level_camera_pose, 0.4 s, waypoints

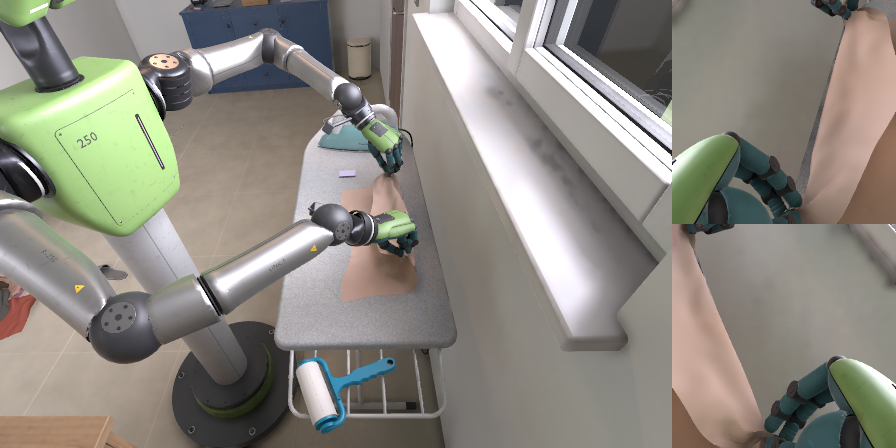R 96 577 515, 36 93 -1, 73 -28 62, 0, tips 15 38 124, 24 53 125, 6 53 125, -10 43 56, -22 42 51. L 98 579 807, 22 98 -1, -66 16 74, 0, tips 15 -40 123, 23 -54 125, 6 -53 124, -10 -43 56, -22 -42 50. Camera 1547, -6 69 72, 100 8 0
R524644379536593499573472562000t500500500i500500500m500500500r500500500l500500500 L525645452522598499434516574000t500500500i500500500m500500500r500500500l500500500

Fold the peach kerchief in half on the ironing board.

R513646378514599500578489562000t500508498i498496499m500496497r500500499 L512646451509600499433507574000t501495498i500503499m500502499l501501501
